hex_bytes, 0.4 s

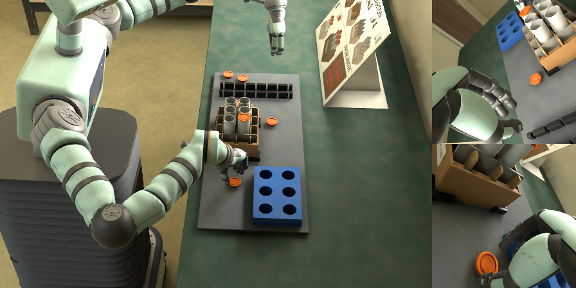R 30 1101 1059, 2 100 1, 75 -3 66, 23, tips 13 15 105, 13 64 106, 5 37 62. L 153 972 1437, 0 100 0, -20 0 98, 12, tips 12 -27 104, 20 -52 105, 5 -52 105. Base. Camera 1146, -1 68 73, 100 2 0

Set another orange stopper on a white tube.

7F07F68C2800800800ABD8007F380080080D800800800800800800800800800800D84800800800800800800800800800800800800
